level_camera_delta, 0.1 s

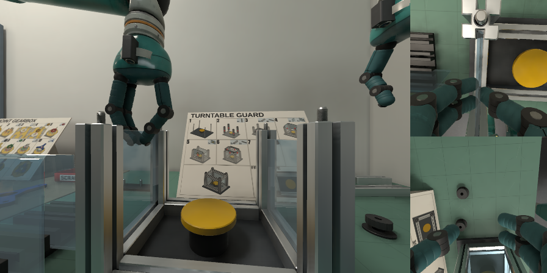R 303 -66 201, 1 100 -1, -10 0 -100, 43, tips 0 -30 145, 12 30 146, -12 30 147. L -104 -1 221, -4 100 -1, 99 4 -11, 0, tips 0 8 145, 12 -8 146, -12 -7 146. Base. Head 6 0. Camera 174, 0 0 100, 100 0 0

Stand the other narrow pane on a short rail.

R500500500500500500501t500500500i500500500m500500500 L500505500500500500501t500477487i500519490m500523487 B500500500
